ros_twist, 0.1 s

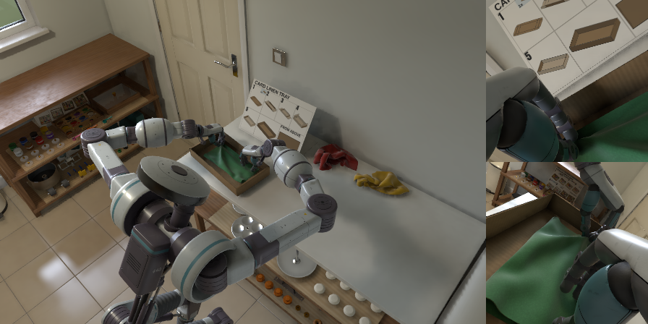R 712 244 830, -4 17 -98, -2 99 17, 35, tips 21 30 153, 30 86 155, 6 86 155. L 727 485 835, 23 0 -97, -97 2 -23, 0, tips 22 -48 154, 30 -68 155, 6 -67 155. Base. Camera -260 -816 2293, 47 53 -71, 71 -70 -6

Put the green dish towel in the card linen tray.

right_twist: {linear: {x: 0.000, y: 0.000, z: 0.000}, angular: {x: 0.00, y: 0.00, z: 0.00}}
right_gripper: {position: 0.038}
right_thumb: {thumb_x: 0.000, thumb_y: 0.000, thumb_z: 0.000}
right_index: {index_x: 0.000, index_y: 0.000, index_z: 0.000}
right_middle: {middle_x: 0.000, middle_y: 0.000, middle_z: 0.000}
left_twist: {linear: {x: 0.004, y: 0.000, z: 0.024}, angular: {x: 0.00, y: -0.23, z: -0.05}}
left_gripper: {position: 0.004}
left_thumb: {thumb_x: -0.003, thumb_y: 0.009, thumb_z: 0.001}
left_index: {index_x: 0.002, index_y: -0.015, index_z: 0.002}
left_middle: {middle_x: 0.000, middle_y: -0.011, middle_z: 0.002}
cmd_vel: {linear: {x: 0.000, y: 0.000}, angular: {z: 0.00}}
